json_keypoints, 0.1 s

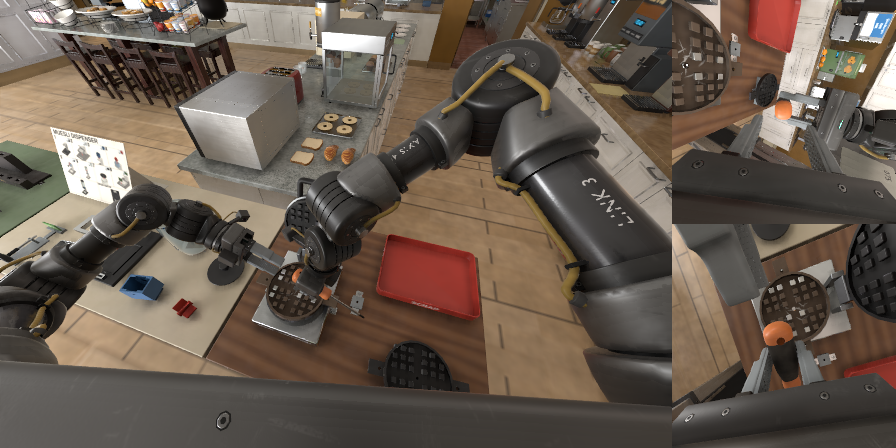R 348 81 1105, 7 28 -96, 94 -35 -3, 33. L 368 159 1145, -25 -87 -42, -12 -41 91, 58. Base. Camera 126 4 1612, 62 3 -78, 6 -100 0
{"right": {"points": [339.0, 46.7, 1220.0, 323.0, 89.9, 1106.1, 372.5, 71.7, 1104.4]}, "left": {"points": [398.1, 263.7, 1196.3, 363.4, 143.4, 1180.7, 372.5, 175.3, 1109.9]}, "base": [0.0, 0.0, 0.000]}

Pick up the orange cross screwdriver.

{"right": {"points": [339.8, 58.4, 1225.2, 339.1, 96.6, 1111.0, 358.5, 91.5, 1110.9]}, "left": {"points": [398.0, 263.7, 1196.6, 363.3, 143.4, 1181.0, 372.4, 175.3, 1110.3]}}
